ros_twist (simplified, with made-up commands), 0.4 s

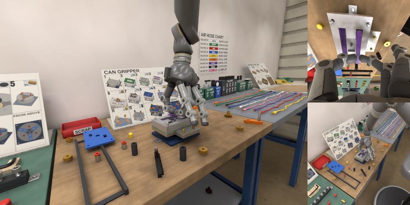R 521 49 91, -5 24 -97, -100 -7 3, 5, tips 0 -17 158, 30 100 173, 0 11 160, -30 110 169. Base. Camera 153 340 241, 85 -48 -22, -50 -86 -6

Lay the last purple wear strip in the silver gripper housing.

twist: {linear: {x: 0.002, y: 0.013, z: -0.006}, angular: {x: 0.00, y: 0.00, z: -0.02}}
gripper: {position: 0.000}
thumb: {thumb_x: 0.000, thumb_y: 0.000, thumb_z: 0.000}
index: {index_x: 0.000, index_y: 0.000, index_z: 0.000}
middle: {middle_x: 0.000, middle_y: 0.000, middle_z: 0.000}
ring: {ring_x: 0.000, ring_y: 0.000, ring_z: 0.000}
cmd_vel: {linear: {x: 0.000, y: 0.000}, angular: {z: 0.000}}
